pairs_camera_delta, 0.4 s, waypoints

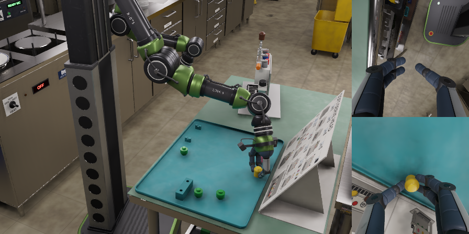R 283 185 1341, -1 84 54, -24 -53 81, 16, tips 0 -16 145, 12 19 146, -12 15 146. L 61 -114 1869, 19 86 47, -96 7 27, 20, tips 0 19 145, 12 -18 147, -12 -18 147. Base. Camera 1772, 0 -86 -51

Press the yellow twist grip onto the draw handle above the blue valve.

R: position x=+0 y=-19 z=-12 grip=-16 thumb thumb_x=+0 thumb_y=+20 thumb_z=-10 index index_x=+0 index_y=-18 index_z=-7 middle middle_x=+0 middle_y=-16 middle_z=-7 | L: position x=+0 y=+0 z=+0 rotation rx=+0.1 ry=+0.0 rz=+0.0 grip=+1 thumb thumb_x=+0 thumb_y=+0 thumb_z=+0 index index_x=+0 index_y=+0 index_z=+0 middle middle_x=+0 middle_y=+0 middle_z=+0 | base forward=+0 left=+0 turn_left=+0.0
